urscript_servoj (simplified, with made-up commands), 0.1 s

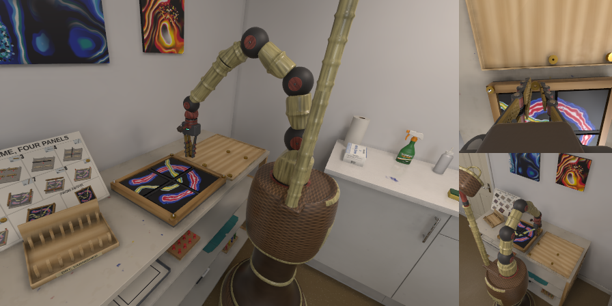R joints -4 15 33 93 -1 39 95, 577 35 953, -1 -1 -100, -100 1 1, 19. Torso joints 265. Base. Camera -106 883 1515, 41 -79 -45, -86 -51 10
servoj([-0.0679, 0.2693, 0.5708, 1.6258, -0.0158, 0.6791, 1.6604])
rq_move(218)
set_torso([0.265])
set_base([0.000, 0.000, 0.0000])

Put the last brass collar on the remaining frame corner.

servoj([-0.1592, 0.3238, 0.5486, 1.5585, -0.0012, 0.7099, 1.7396])
rq_move(235)
